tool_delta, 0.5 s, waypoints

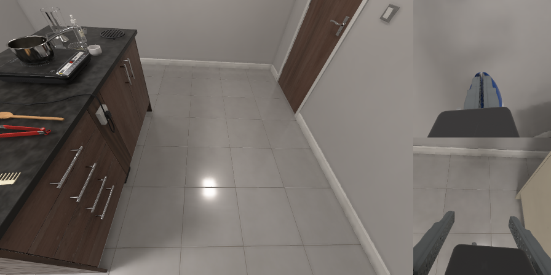R 278 561 -558, 64 77 -3, -5 0 -100, 80. L 783 237 -659, 96 9 -25, -25 0 -97, 3. Base. Camera 1453, 4 76 65, 100 -6 0

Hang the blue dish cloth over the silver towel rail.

R500500500500500501500 L500499500500500500497 B473510521
